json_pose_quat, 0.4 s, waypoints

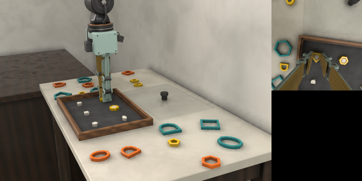R 1002 26 32, 0 0 -100, 0 -100 0, 29. Camera 647 -1132 459, 36 87 -33, 92 -39 -3
{"arm": {"position": [1.002, 0.026, 0.032], "rotation": [0.001, -1.000, 0.001, 0.000], "gripper": 0.029}}

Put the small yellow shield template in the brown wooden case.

{"arm": {"gripper": 0.044}}
